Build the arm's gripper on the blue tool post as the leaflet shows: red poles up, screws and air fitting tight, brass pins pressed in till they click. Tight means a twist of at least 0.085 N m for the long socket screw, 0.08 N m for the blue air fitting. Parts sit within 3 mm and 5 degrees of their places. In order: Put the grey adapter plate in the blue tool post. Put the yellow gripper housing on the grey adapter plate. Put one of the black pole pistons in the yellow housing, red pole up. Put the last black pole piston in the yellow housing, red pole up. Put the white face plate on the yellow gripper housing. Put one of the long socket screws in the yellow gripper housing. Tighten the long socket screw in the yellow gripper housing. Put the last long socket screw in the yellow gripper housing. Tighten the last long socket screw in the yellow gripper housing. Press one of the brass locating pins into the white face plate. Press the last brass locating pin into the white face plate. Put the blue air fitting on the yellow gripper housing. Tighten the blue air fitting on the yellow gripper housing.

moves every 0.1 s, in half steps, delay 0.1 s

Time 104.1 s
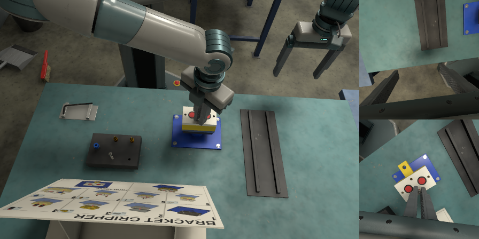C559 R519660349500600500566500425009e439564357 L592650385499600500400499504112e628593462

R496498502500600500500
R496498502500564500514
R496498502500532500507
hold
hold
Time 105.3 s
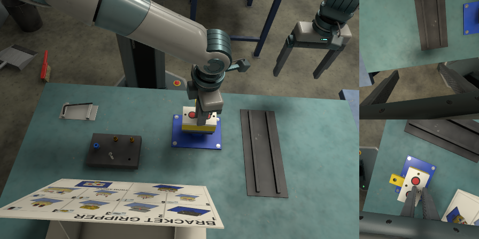C559 R519660349500600500526500404016e441558359 L592650385499600500400499504112e628593462

R496498500498368500500
R498498500500366500500
R498498502500364500500
R498498502500366500500
R496498500500366498500
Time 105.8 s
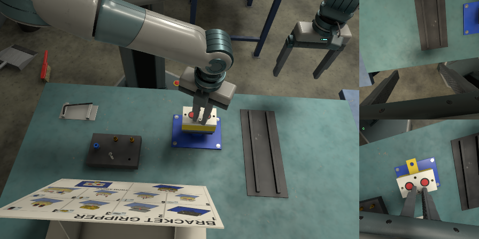C559 R519660349499600500594501466016e438566356 L592650385499600500400499504112e628593462

R496498500500366500500
R496498500500364500500e497526492
R498500502500364500500
R498500502500364500500
R498498502500364498500
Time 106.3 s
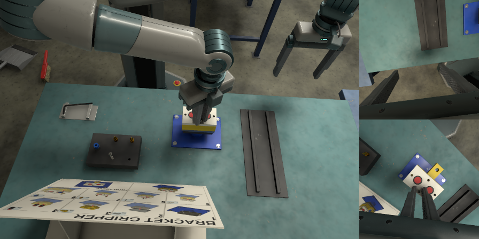C559 R519660349499600500580501560016e437572354 L592650385499600500400499504112e628593462

R498498502500364500500
R496498500500366500500
R496498502500366500500
R496498502500366500500e502520496
R498498502500364500500
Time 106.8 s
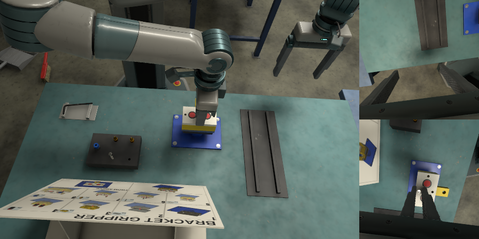C559 R519660350500600500494500600016e435577352 L592650385499600500400499504112e628593462

R498498502500364500500
R498498502500364500500
R498498502500364500500
R498498500500364500500
R496500500500366500500
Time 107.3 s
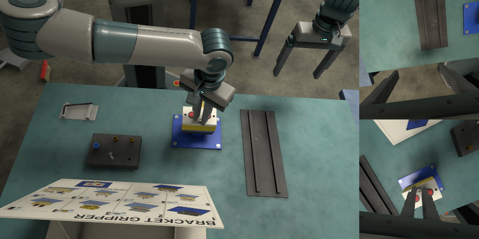C559 R519660350500600500413500549016e434581351 L592650385499600500400499504112e628593462

R498500502500366500500e506512499
R498498502500366500500
R498496502500364500500
R498496502500364500500
R496498500500364500500
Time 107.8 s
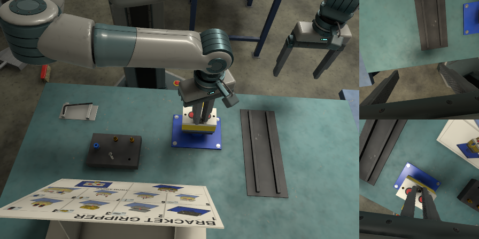C559 R519660350500600500411500454016e434583351 L592650385499600500400499504112e628593462

R496500500500364500500
R496500500500372500500
R498498502498410500500
R498498502498452500500
R498498502
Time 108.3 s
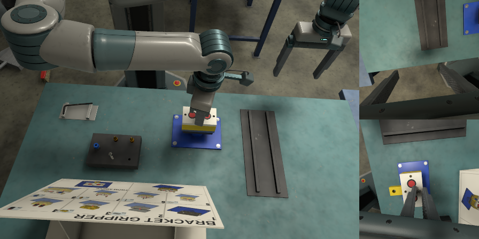C559 R519660349500600500476500403016e434587350 L592650385499600500400499504112e628593462

R496498502500496500484
hold
hold
R498498504500500500500
R498498504500506500500
R498498504500544500500
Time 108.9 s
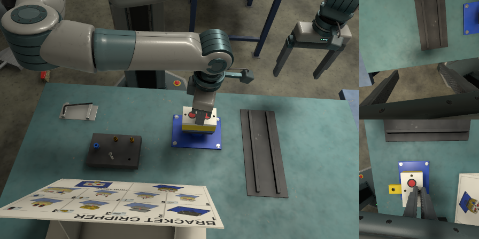C559 R519660349500600500480500402009e434587350 L592650385499600500400499504112e628593462

R496498504500586500500e504492502
R496498504500616500500
R496498504500628500500
R498498504500634500500
R498498504500634500500e506488503
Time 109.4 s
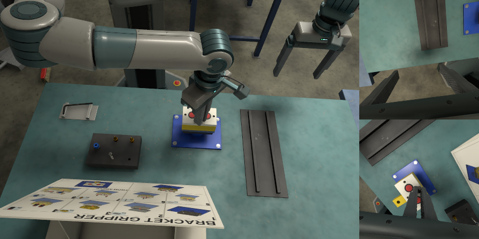C559 R518660349500600500424500435009e434585350 L592650385499600500400499504112e628593462

R498498504500636498500
R498498504500634498500
R498498504500634498500
R498498504502634498500
R498498504502634498500e506484503
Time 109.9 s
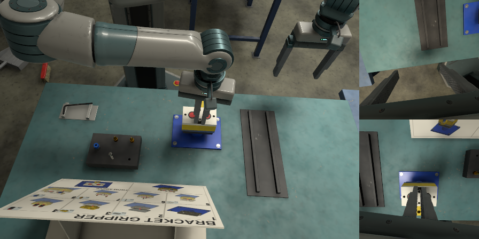C559 R518660349500600499404500526009e434582351 L592650385499600500400499504112e628593462

R498498504502634498500
R498498504500634500500
R498498504500634500500
R498498504500634500500
R498498502500634500500
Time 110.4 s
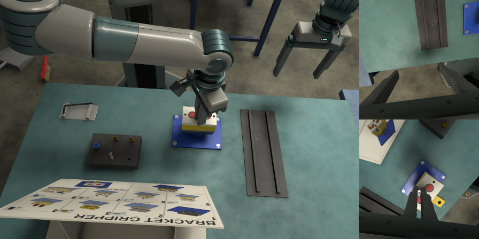C559 R519660350500600500468500595009e435579352 L592650385499600500400499504112e628593462

R498498502500634500500
R498498502500634498500e509480505
R498498502500632498500
R498498502498632500500
R498498502500632500500
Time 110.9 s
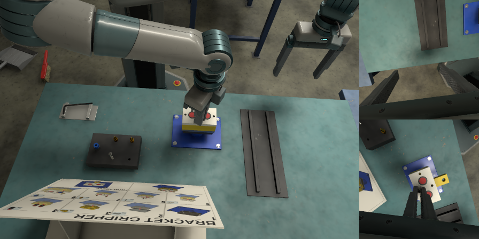C559 R519660349500600500561500579009e436574353 L592650385499600500400499504112e628593462

R498498502500634500500
R498498502500634500500
R498498502500634500500
R498498502500632500500e515470513
R498498502500632500500
